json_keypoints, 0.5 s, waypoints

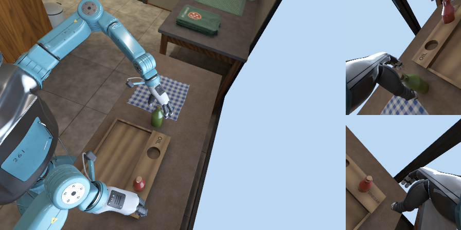R 560 -130 212, 0 0 -100, 100 0 0, 62, tips 15 8 125, 21 85 125, 4 86 125. L 569 295 120, 0 0 -100, -90 43 0, 83, tips 16 1 125, 21 -97 126, 4 -98 125. Base. Camera 618 -215 827, 2 58 -82, 97 18 15
{"right": {"points": [559.9, -130.1, 332.4, 518.9, -130.1, 212.4, 600.8, -130.1, 212.4], "thumb": [15.1, 8.4, 124.6], "index": [21.0, 85.3, 125.3], "middle": [4.2, 85.5, 125.4]}, "left": {"points": [569.2, 295.0, 239.7, 522.9, 317.1, 119.6, 615.7, 272.4, 119.8], "thumb": [15.7, 0.6, 124.8], "index": [20.8, -96.7, 125.9], "middle": [4.2, -98.2, 125.2]}, "base": [0.0, 0.0, 0.000]}

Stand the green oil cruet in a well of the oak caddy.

{"right": {"points": [559.9, -129.9, 332.4, 518.7, -129.9, 212.4, 601.1, -129.9, 212.4], "thumb": [15.2, 8.9, 124.5], "index": [21.1, 85.2, 125.3], "middle": [4.2, 85.2, 125.4]}, "left": {"points": [569.0, 295.1, 201.4, 527.1, 315.2, 81.2, 611.5, 274.5, 81.5], "thumb": [15.1, -8.0, 124.8], "index": [20.8, -91.1, 125.8], "middle": [4.2, -92.7, 125.1]}}
